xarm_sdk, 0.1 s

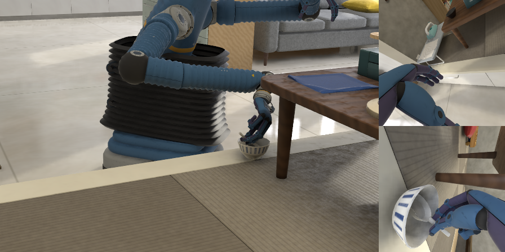R 576 -689 76, -49 -48 -73, 71 -71 -1, 4, tips 14 32 144, 24 51 143, 6 52 142, -9 36 57. L 703 -28 426, 0 0 -100, -100 0 0, 116, tips 15 27 139, 23 -111 142, 6 -111 142, -10 -112 137. Camera 993 -2520 749, -31 90 -32, 94 33 2
right.set_servo_cartesian([576.3, -688.8, 76.1, -179.5, 43.1, 45.3])
right.set_gripper_position(33)
right.move_thumb(14.5, 32.0, 144.3)
right.move_index(24.1, 51.3, 142.8)
right.move_middle(6.4, 51.6, 142.2)
right.move_ring(-8.9, 35.8, 57.3)
left.set_servo_cartesian([702.8, -27.9, 426.4, 179.9, -0.1, -90.0])
left.set_gripper_position(850)
left.move_thumb(15.2, 26.8, 138.8)
left.move_index(23.0, -110.9, 142.2)
left.move_middle(6.0, -110.9, 142.1)
left.move_ring(-10.5, -111.6, 137.4)

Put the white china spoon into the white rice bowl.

right.set_servo_cartesian([576.7, -688.5, 73.4, -179.5, 43.1, 45.3])
right.set_gripper_position(0)
right.move_thumb(16.3, 49.7, 142.4)
right.move_index(21.6, 40.8, 138.4)
right.move_middle(5.7, 41.6, 137.1)
right.move_ring(-8.9, 35.3, 57.7)
